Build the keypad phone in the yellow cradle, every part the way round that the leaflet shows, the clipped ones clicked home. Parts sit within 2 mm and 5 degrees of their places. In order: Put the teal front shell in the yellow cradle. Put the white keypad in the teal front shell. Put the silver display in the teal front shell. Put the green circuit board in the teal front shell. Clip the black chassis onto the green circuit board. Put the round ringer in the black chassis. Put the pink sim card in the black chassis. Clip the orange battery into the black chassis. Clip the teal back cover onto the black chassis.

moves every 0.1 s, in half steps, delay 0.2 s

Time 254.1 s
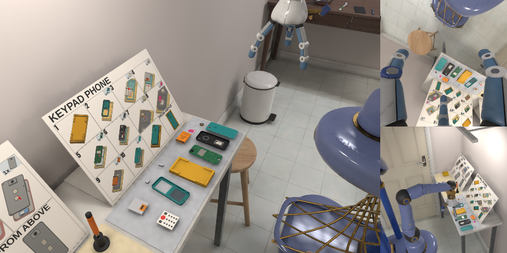C540 R565587431501600500452500412142t500418647i571541647m429541647e642511410

hold
B500502500
B500507500
B500513500
B500520500
B500526500
B500532500
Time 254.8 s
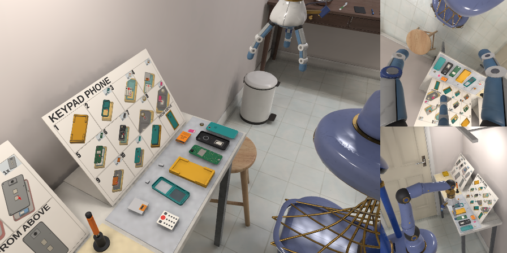C540 R563587427501600500452500412142t500418647i571541647m429541647e640511405

B500537500
B500541500
B500545500
B500547500
B500549500
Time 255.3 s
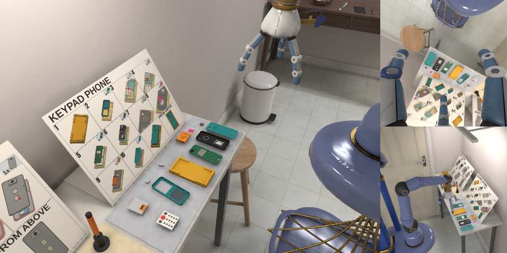C540 R554587410501600500452500412142t500418647i571541647m429541647e632511391

B500551499
B500550499
B500550500
B500547500
B500545500
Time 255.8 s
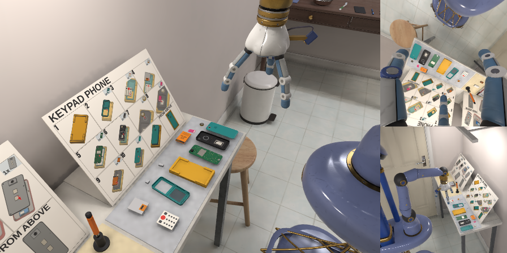C540 R539587384501600500452500412142t500418647i571541647m429541647e617511363

B500540500
B500536500
B500531500
B500526500
B500520500
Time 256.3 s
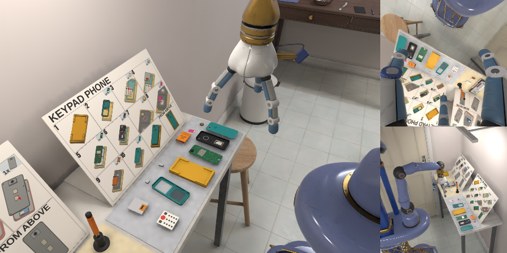C540 R529587366501600500452500412142t500418647i571541647m429541647e606511345

B500512500
B500505500
hold
hold
hold
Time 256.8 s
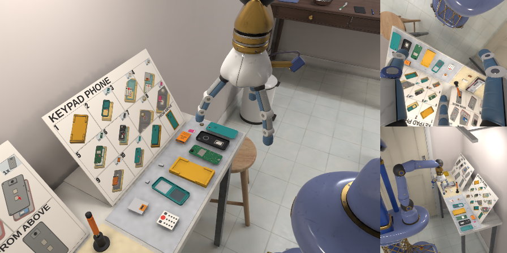C540 R526587361501600500452500412142t500418647i571541647m429541647e603511339

R483508514501506504500
R467518528500514508500
R459524538500518508500
R458526544501520511500
R455528547502520513500
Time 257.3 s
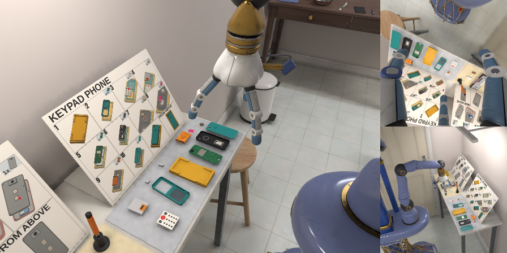C540 R520590366497600500445498417142t500418647i571541647m429541647e599511342

R452526548502522513500
R448528547504522514500
R445530546504522514500
R444530548504522514500
R446530549504522514500
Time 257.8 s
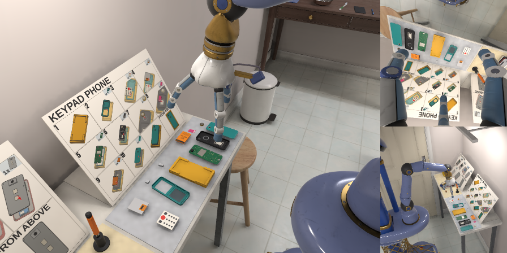C540 R508598378487599503431493428142t500418647i571541647m429541647e590513346

R448528547506520514500
R451526544507520512500
R457522539505518510500
R461518532505514510500
R477512520504508507500
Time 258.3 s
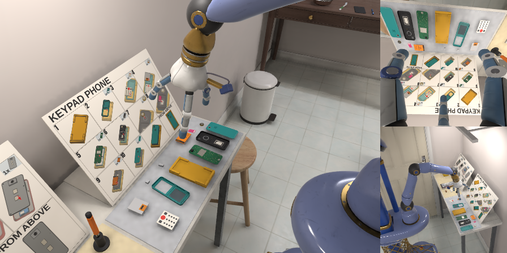C540 R493605390478597510419488443142t500418647i571541647m429541647e578517351

hold
hold
hold
hold
hold
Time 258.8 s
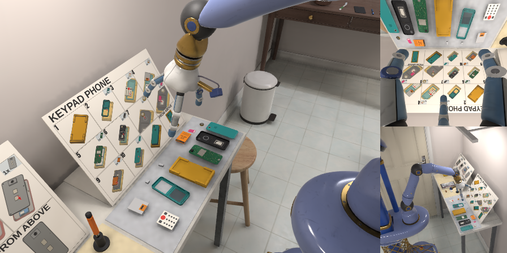C540 R489607394475596513417485446142t500418647i571541647m429541647e574519353

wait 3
R498510487499496498500t500502500i498499500m502499500
R495520474497492495500t500508500i493496500m507496500
R493526467496492493500t500512500i490494500m510494500
R493528467496490493500t500511500i491495500m509495500
R494532465496488493500t500508500i491495500m509495500
R494536463496488493500t500506500i491495500m509495500
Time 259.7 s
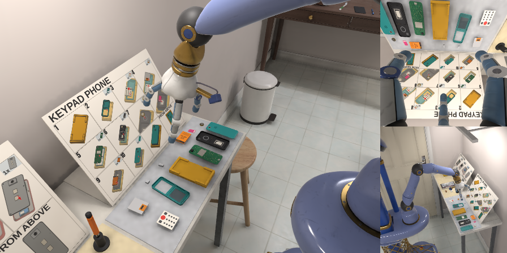C540 R488611389477597511419487443131t500426647i564537647m436537647e572520353

R494540463497488491500t500505500i491495500m509495500
R494544465497486491500t500505500i491495500m509495500
R494546465497486491500t500507500i491495500m509495500
R495546467497486491500t500508500i497498500m503498500
R495548469497486491500t500508500i496498500m504498500
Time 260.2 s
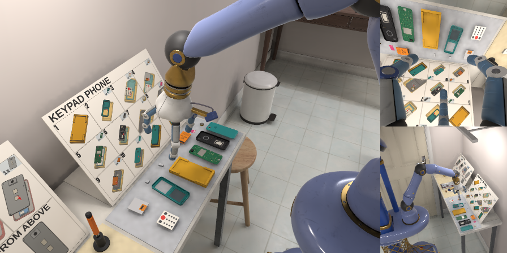C540 R487623378485599505426492433100t500438647i549528647m451528647e564524353

R495548474498486491500t500504500i500500499m500500499
R496548478498486491500i491495499m509495499
R497548482498486491500t500498500i499499500m501499500
R498548487498488491500t500503499
R497548489498488493500i496498500m503498500
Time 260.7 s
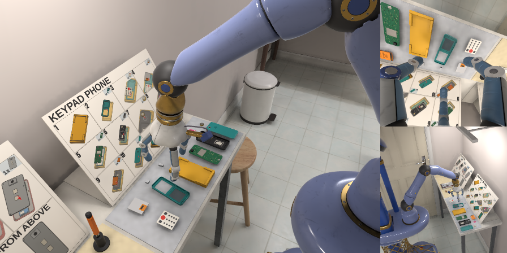C540 R486636371494600501435497424084t500446647i542524646m458524646e556531355

R498544491498490493500t500511499i486492498m514492498
R497534495500492494500t500501500i501500500m500500499
R499520498501494498500t500499500i506503500m495503500
R500506500500498500500
hold
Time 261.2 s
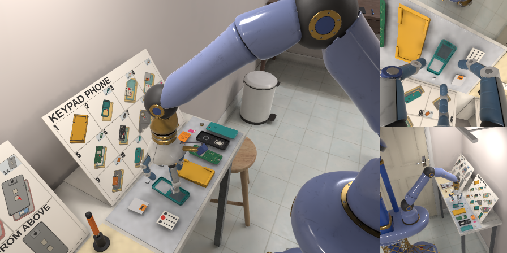C540 R485648368501600500443500418073t500452646i537521646m463521646e549537356

hold
hold
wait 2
R500510500
R500520500
R498526501
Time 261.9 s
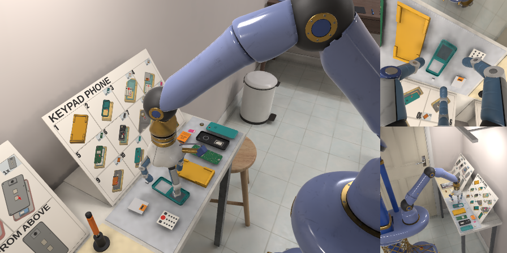C540 R485648368501600500443500418083t500450646i543525646m457525646e549537356

R498528501
R498530501
R498530501
R498526501
R498522501
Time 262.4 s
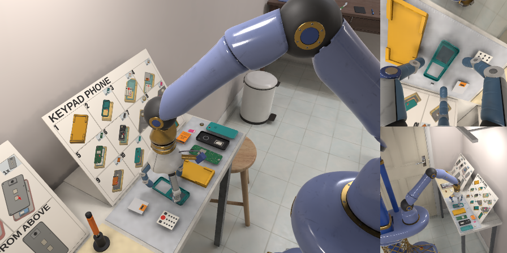C540 R485656369501600500443500418083t500450646i543525646m457525646e545542357

R498512499
R500504500
hold
hold
hold
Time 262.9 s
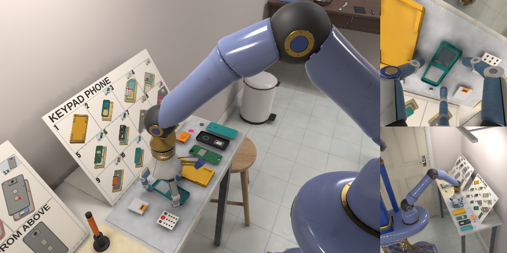C540 R484660369501600500443500418083t500450646i543525646m457525646e544543358

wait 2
R500500500t500502500i498499500m502499500
R498504499t500507500i492495500m508495500
R498506499t500502500i498499500m502499500
R500506500t500507500i491495499m509495499
R502504501t500499500i502501500m498501500
R499504502
Rm495503501
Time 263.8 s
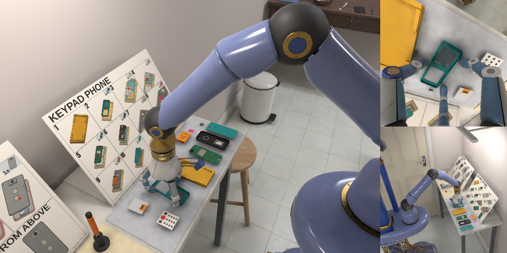C540 R484661369501600500443500418073t500455646i538522646m462522646e543544358

R500502500
hold
hold
R501502498
hold
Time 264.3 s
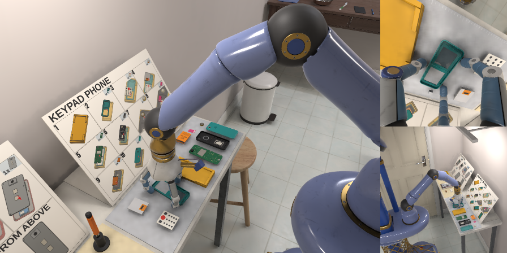C540 R484662369501600500443500418077t500454646i540523646m459523647e543544358

R500500500
Rm500501500
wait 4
R501498498t500503500i497499500m503499500
Rt500508500i493496500m507496500
Rt500501500i498499500m502499500
Rt500505500i494496499m506496499
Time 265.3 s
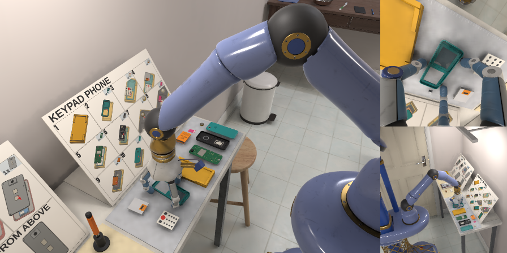C540 R484662369501600500443500418072t500457646i538522646m462522647e543544358

Ri497498500m503498500
Ri496498500m504498500
Rt500501500i499500500m501500500
Rt500504499i495497499m505497499
Rt500508499i491495498m509494498
Rt500509498i490494497m511493497
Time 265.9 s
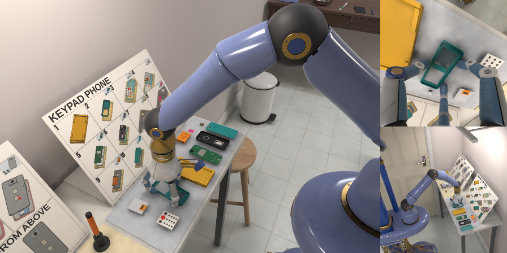C540 R484662369501600500443500418063t500460646i533520646m466520646e543544358

Rt500505499i497497499m504497499
R500498500
R500496500m499498500
R500494500t500507499i497496500m502496500
R502492501m504496499
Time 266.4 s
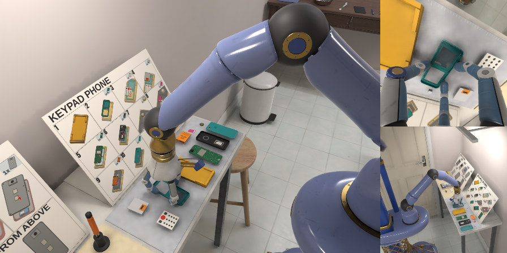C540 R484661369501600500443500418052t500463646i528518645m472518645e543544358

R503490503t500506499i494496499m506496499
R503490503500504500500t500497502i505503502m495503502
R503490503500514500500t500495502i507504502m493504502
R501492502500518500500
R501496502500512500500
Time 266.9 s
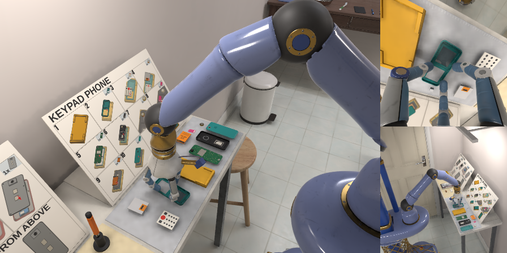C540 R485659369501600500439500421050t500466647i528516646m472516646e544542357

hold
hold
R499498502500490500500
R499498502500480500500t500494500i506503500m494503500
R497500503500476500500
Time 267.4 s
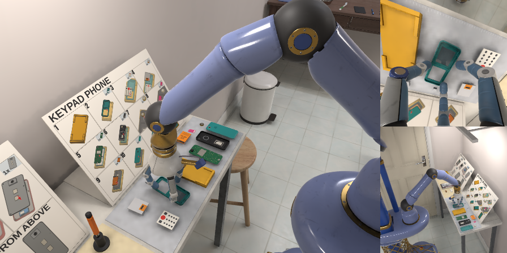C540 R485658369501600500436500423056t500464647i531518647m469518646e545542357

R497500503500474500500m495503500
R497500503500474500500
R497500503500472500500i501501500
R497500503500470500500
R497500503500468500500
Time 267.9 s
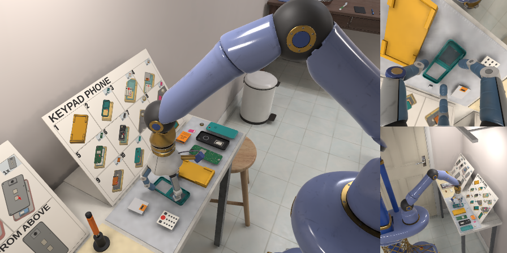C540 R484658370501600500458500409068t500458647i537521646m463521646e545543360

R497500503500466500500
R498500506500466500500
R496498505500466500500
R496498505500466500500
R497500503500464500500
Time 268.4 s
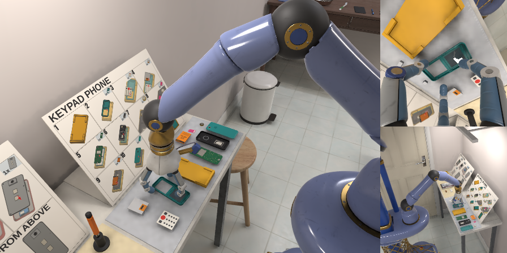C540 R483658372501600500489500401068t500458647i537521646m463521646e545544363

R497500503500464500500
R496500505500464500500
R496500505500464500500
R496500505500466500500
R496500505500466500500
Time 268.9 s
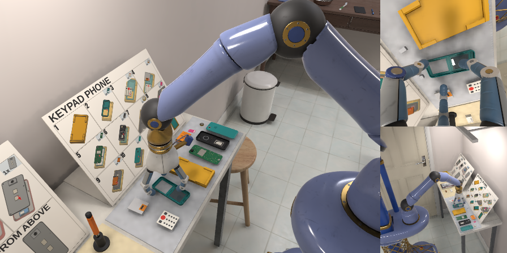C540 R483658373501600501524500403068t500458647i537521646m463521646e546545367

R496500505500466500500
R496498505500466500500
R496498505500466500500
R497500503499468502500
R497502503500470500500
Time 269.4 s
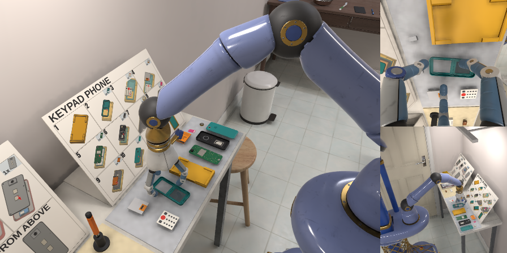C540 R482658375501600501554500416068t500458647i537521646m463521646e546547370

R497502503500470500500
R497502503500472500500
R499502504500474500500
R499504502500476500500
R499504502500478500500
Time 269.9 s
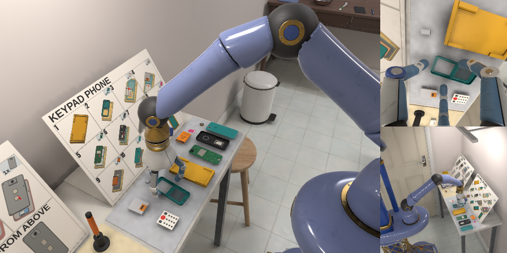C540 R481659376501600501575500434068t500458647i537521646m463521646e546549373

hold
hold
R500500500
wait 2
R500502500t500502500i498499500m502499500
R500506500500498500500t500506499i494496499m506496499
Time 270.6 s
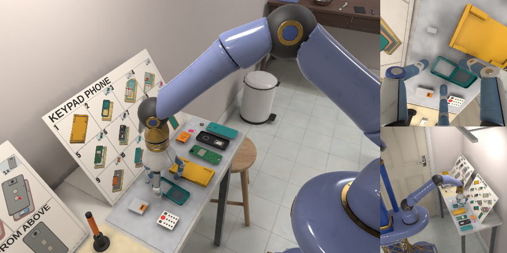C540 R481659376501600501581500441068t500458647i537521646m463521646e546550374

R498508499t500502500i499499500m501499500
R498508499498500501500i500500501m500500501
R500506500t500498500
R502504501500500500500m500501500
hold
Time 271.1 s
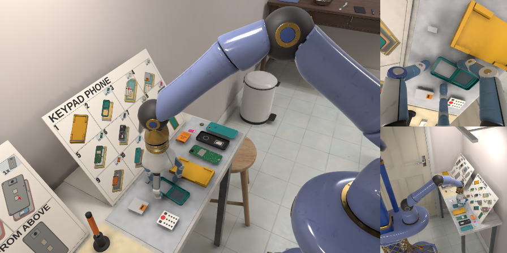C540 R480661376500600500581500442064t500461647i535520647m465520647e546551375

R500502500i500500499
hold
R500502500
hold
hold
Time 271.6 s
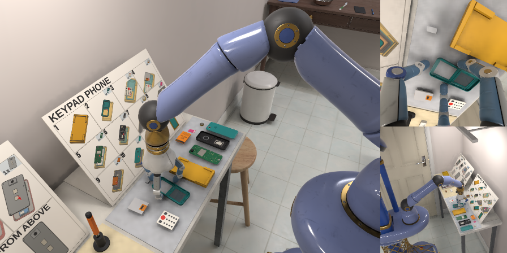C540 R481662376500600500581500442064t500460646i535520646m466520647e545551375

R500502500
hold
R500500500
hold
Rm499499500
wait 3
Rt500501500m501500500
Rt500505500i496498500m504498500
hold
Rt500505500m504498500
Rt500503500i496498500m504498500
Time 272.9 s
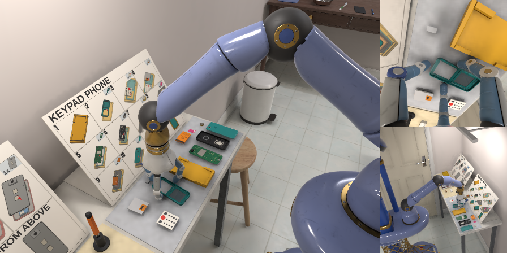C540 R480662376500600500581500442060t500463646i534519646m467519646e545551375

hold
Rt500505499i493496499m507496499
Rm507496498
Rt500506499i492496498m508496498
R500502500t500505499i493497498
Rt500504499m506497499
Rt500503499i495498499m505498499
hold
Rt500502499i496498499
hold
Rt500503499i495498499
Rt500504499i493497498m507497498
Rt500505499
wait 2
R500498500
Rt500504499
R500498500
R500496500
R500494500t500503499i494498499m506498499
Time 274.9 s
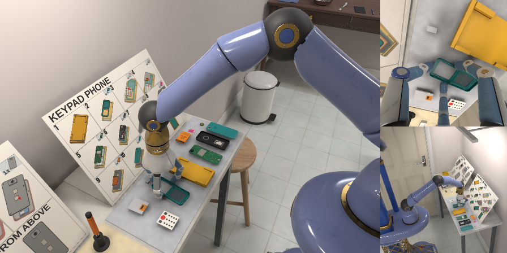C540 R480662376500600500581500442050t500468646i530517646m471517646e545551375

R500494500
R502492501
R502492501i495497499m505497499
Rt500496501i501501501m498501501
hold
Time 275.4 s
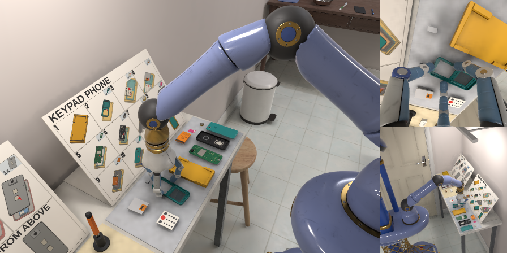C540 R481660376500600500581500442045t500471645i528516646m473515646e546550375

Rt500497501i502502501m498502501
Ri501501500m499501500
hold
R500494500
R500488500
R502484501
